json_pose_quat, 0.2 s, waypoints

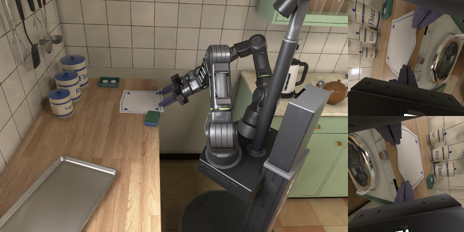R 616 -38 16, 61 59 -53, 38 37 85, 2. L 526 54 16, 58 58 -57, -41 -40 -82, 2. Camera -315 967 824, 52 -63 -58, -75 -66 5
{"right": {"position": [0.616, -0.038, 0.016], "rotation": [0.188, 0.339, 0.807, 0.446], "gripper": 0.002}, "left": {"position": [0.526, 0.054, 0.016], "rotation": [0.427, -0.818, 0.343, -0.176], "gripper": 0.002}}

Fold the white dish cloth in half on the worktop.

{"right": {"position": [0.620, -0.035, 0.030], "rotation": [0.188, 0.341, 0.806, 0.447], "gripper": 0.000}, "left": {"position": [0.530, 0.059, 0.031], "rotation": [0.426, -0.818, 0.342, -0.181], "gripper": 0.000}}
